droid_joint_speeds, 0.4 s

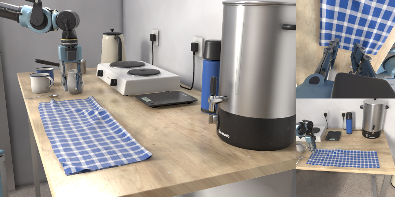R joints -21 0 103 0 89 70, 757 196 954, 0 0 -100, -74 -67 0, 40. Camera 1556 -955 1273, -36 89 -26, 93 38 0

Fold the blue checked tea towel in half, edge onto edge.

[-0.09, 0.30, 0.05, 0.00, 0.00, 0.09, 0.67]
